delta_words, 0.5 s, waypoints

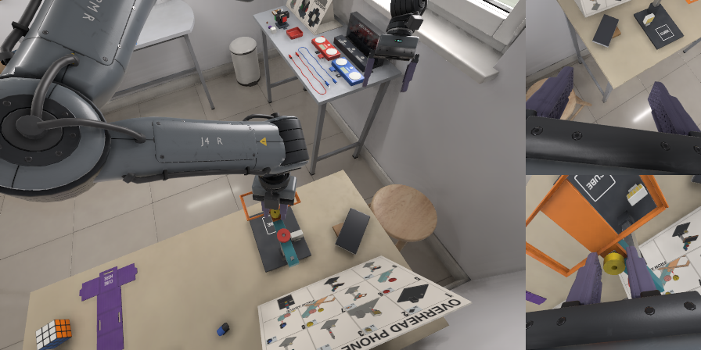R -26 576 230, -5 98 -20, 98 1 -19, 33. L 303 483 568, -24 69 -69, -94 0 33, 94. Base. Camera 818, -9 86 51, 100 10 0

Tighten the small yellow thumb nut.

R up 6 near 1 tipaway 11 tipright 3 close 33 L right 0 B500500500
